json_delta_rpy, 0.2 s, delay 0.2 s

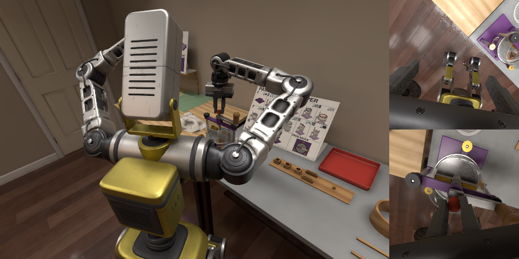R 407 -98 306, 0 5 -100, 0 -100 -5, 20. L 375 150 437, 0 0 -100, 0 -100 0, 110. Base. Camera -339 -269 704, 78 31 -54, 31 -95 -10

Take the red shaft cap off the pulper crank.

{"right": {"grip": 0.00}}
